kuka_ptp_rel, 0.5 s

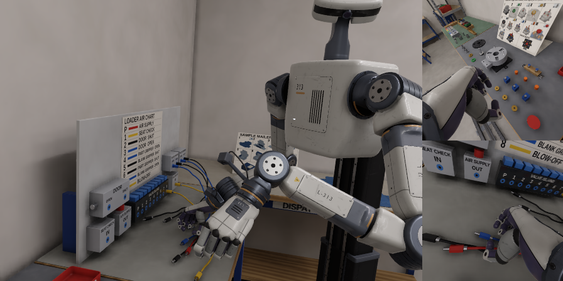R joints -25 21 -13 111 -26 -57 97, 376 -287 33, 30 19 -93, 54 -84 1, 18, tips 17 24 106, 17 70 108, 6 44 75, -10 41 66, -21 39 59. L joints 14 32 -28 120 6 -84 79, 524 198 228, 20 -29 -93, -82 -57 0, 18, tips 17 -24 106, 17 -70 107, 6 -44 74, -10 -40 66, -22 -39 60. Torso joints 937. Base. Camera 804 788 574, -41 -90 -16, -91 41 7

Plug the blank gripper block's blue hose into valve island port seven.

R: PTP_REL {A1 0.18, A2 0.97, A3 -0.27, A4 -1.40, A5 0.89, A6 2.05, A7 -0.13}
R: GRIP(16.5)
R: SET_thumb({thumb_x 0.6, thumb_y 3.0, thumb_z -0.2})
R: SET_index({index_x 0.5, index_y -2.4, index_z 0.0})
L: PTP_REL {A1 0.06, A2 -0.01, A3 0.01, A4 -0.12, A5 0.06, A6 0.05, A7 -0.03}
L: GRIP(18.6)
